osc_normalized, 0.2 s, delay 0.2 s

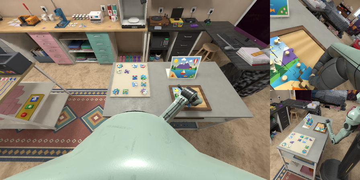R 415 -452 55, 0 0 -100, 21 -98 0, 0, tips 20 44 148, 22 69 150, 8 54 76, -14 51 67. Base. Head 0 57. Camera 99 -18 754, 54 1 -84, 0 -100 -1

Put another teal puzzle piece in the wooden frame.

[-0.001, 0.000, -0.008, -0.035, -0.014, 0.028, 1.00, 0.000, 0.000, 0.000, 0.000, 0.000, 0.000, 0.000, 0.000, 0.000, 0.000, 0.000, 0.000, 0.000, 0.000, 0.000, 0.000, 0.000]
